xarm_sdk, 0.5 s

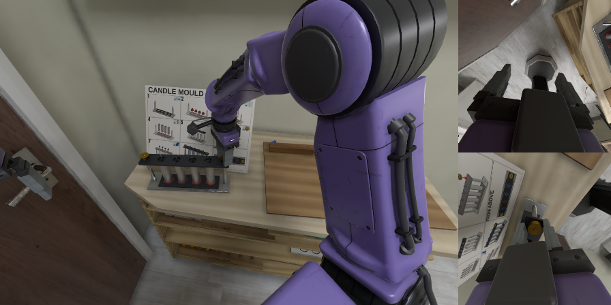R 488 -279 991, 0 0 -100, -99 13 0, 36. L 511 186 1106, 0 0 -100, 0 -100 0, 94. Base. Head -34 43. Camera 119 -46 1426, 60 -41 -69, -56 -83 0
right.set_servo_cartesian([488.5, -279.2, 991.2, 179.8, 0.2, -97.3])
right.set_gripper_position(323)
left.set_servo_cartesian([511.3, 186.0, 1105.8, 180.0, 0.0, 0.0])
left.set_gripper_position(850)
base.move(0.0, 0.0, 0.0)
head.move(-34.1, 43.4)

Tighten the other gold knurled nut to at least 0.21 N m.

right.set_servo_cartesian([488.5, -279.1, 991.7, 180.0, 0.1, -28.4])
left.set_servo_cartesian([511.4, 185.6, 1105.8, 180.0, 0.0, 0.0])
